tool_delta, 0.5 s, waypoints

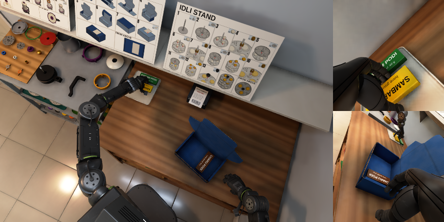R 291 1168 74, 0 100 0, -48 0 87, 35, tips 13 16 105, 18 63 105, 4 63 105, -11 63 102, -23 65 91. L -136 1300 662, 0 100 -1, -39 -1 -92, 53, tips 12 -6 105, 18 -72 105, 3 -72 105, -11 -72 102, -23 -74 92. Base. Camera 2122, 0 93 36, 100 0 0

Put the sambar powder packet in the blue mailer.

R500500500t500499500m500500500r500499500l500500500 L500501506501500500487t500494500i500505500m500506500r500507500l500507500 B500500500
